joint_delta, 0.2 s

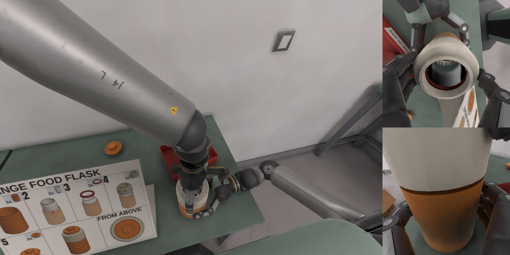R joints -5 46 -22 107 -59 34 102, 330 -75 63, -4 100 -8, 100 4 0, 94, tips 0 -59 145, 23 52 146, 0 53 146, -23 53 146. L joints 138 -13 -123 121 -31 21 -160, 327 -75 160, 0 0 -100, -93 36 0, 102, tips 0 60 145, 23 -54 147, 0 -59 147, -23 -54 147. Torso joints 731. Base. Camera 132 -22 658, 66 -17 -73, -25 -97 0

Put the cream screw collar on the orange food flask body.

R501500500500499501503485t500534498i500483500m500482500r500481500 L499501498499502502500503t500504500i500498500m500498500r500498500 B500500500
